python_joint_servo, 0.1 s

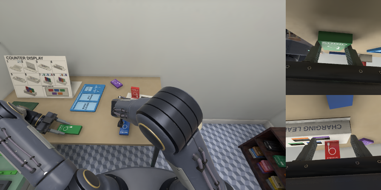R joints -67 53 -26 99 -50 32 95, 486 96 900, 64 -7 -77, 11 99 1, 76. L joints 48 48 -13 65 24 97 26, 366 477 819, -3 -79 -61, 100 -4 0, 52. Torso joints 454. Base. Head 2 47. Camera 52 5 1467, 68 2 -73, 3 -100 0
right.servo_j([-1.169, 0.920, -0.457, 1.721, -0.880, 0.559, 1.655])
right.gripper.move(0.076)
left.servo_j([0.834, 0.839, -0.228, 1.133, 0.420, 1.695, 0.453])
left.gripper.move(0.052)
torso.move(0.454)
base.move(0.000, 0.000, 0.000)
head.move(0.030, 0.822)

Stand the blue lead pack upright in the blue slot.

right.servo_j([-1.290, 0.932, -0.493, 1.821, -0.907, 0.516, 1.773])
left.servo_j([0.834, 0.838, -0.228, 1.134, 0.420, 1.694, 0.453])
left.gripper.move(0.046)
